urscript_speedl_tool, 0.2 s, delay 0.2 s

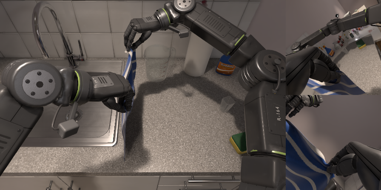R -39 338 488, -54 82 -20, -77 -57 -29, 0, tips 12 34 106, 16 44 106, 3 41 106, -11 38 102, -24 40 92. L -38 338 251, 23 97 13, -83 26 -49, 0, tips 11 -32 105, 17 -43 106, 4 -42 105, -10 -38 103, -23 -40 92. Camera 633, 0 76 65, 100 -1 0

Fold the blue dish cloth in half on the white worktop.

speedl(in_tool([0.058, -0.175, -0.032, 0.00, 0.00, 0.00]), a=5) # right
rq_move(255) # right
set_thumb([0.000, 0.000, 0.000]) # right
set_index([0.000, 0.000, 0.000]) # right
set_middle([0.000, 0.000, 0.000]) # right
set_ring([0.000, 0.000, 0.000]) # right
set_little([0.000, 0.000, 0.000]) # right
speedl(in_tool([0.086, -0.123, 0.111, 0.00, 0.00, 0.00]), a=5) # left
rq_move(255) # left
set_thumb([0.000, 0.000, 0.000]) # left
set_index([0.000, 0.000, 0.000]) # left
set_middle([0.000, 0.000, 0.000]) # left
set_ring([0.000, 0.000, 0.000]) # left
set_little([0.000, 0.000, 0.000]) # left
